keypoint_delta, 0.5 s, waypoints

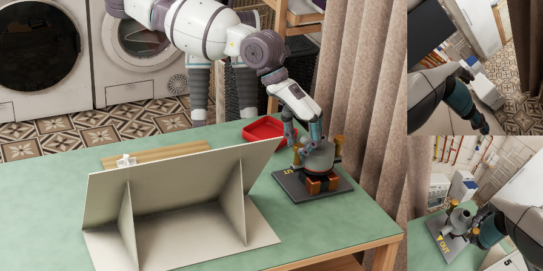R 253 897 1392, -1 100 -1, 75 0 -66, 16, tips 23 41 152, 34 77 153, 8 79 154. L 944 836 1780, 0 100 0, -12 0 99, 119, tips 21 13 152, 30 -130 154, 6 -130 154. Camera 1035, 1 53 85, 100 -2 0

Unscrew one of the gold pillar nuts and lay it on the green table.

R500499498511500488494500515t501521492i499493497m500489495 L500500500
